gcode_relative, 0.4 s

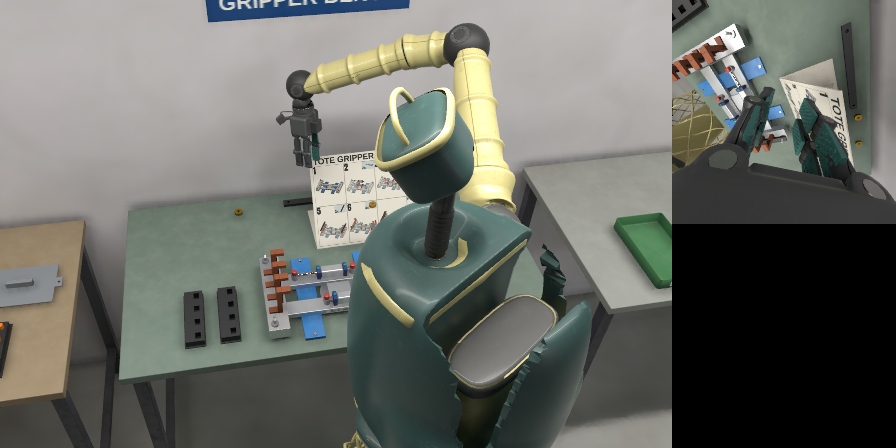R 766 -318 323, -17 6 -98, 32 -94 -11, 36. Base. Camera -454 759 1568, 52 -51 -68, -69 -72 2

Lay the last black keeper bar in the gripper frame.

G91 G1 X16.8 Y-6.0 Z3.0 A-4.7 B-0.2 C-26.7 S35.8
